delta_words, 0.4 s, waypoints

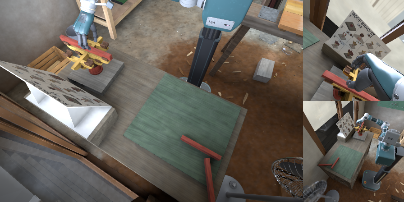R -290 557 607, -4 100 -1, -47 -3 -88, 42, tips 15 18 124, 24 75 125, 6 75 125, -10 40 64, -21 39 58. Base. Camera 1707, 0 88 47, 100 0 0

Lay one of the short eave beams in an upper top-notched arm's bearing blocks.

R right 116 down 33 near 92 tipaway 0 close 1t500500500i500501500m500500500r500501502l500500501 B500500500
